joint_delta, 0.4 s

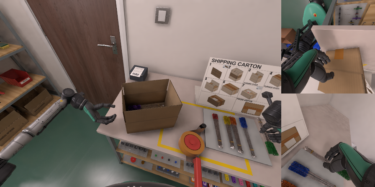R joints 85 83 -121 91 -132 71 -43, 346 -615 889, 11 -7 -99, -27 -96 3, 13, tips 16 32 125, 21 60 126, 4 60 125, -12 58 121, -27 55 110. L joints 24 38 -28 76 -79 88 -56, 443 142 928, 16 -99 -3, 54 6 84, 36, tips 15 -21 124, 21 -72 125, 4 -72 125, -12 -73 122, -28 -74 109. Torso joints 372. Base. Head 0 45. Camera 91 0 1431, 69 0 -72, 0 -100 0

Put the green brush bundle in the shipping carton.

R546568553605491569407487t500520494i499487496m500497498r500498499l500500500 L501500500499500500500499t500500500i500500500m500500500r500500500l500500500
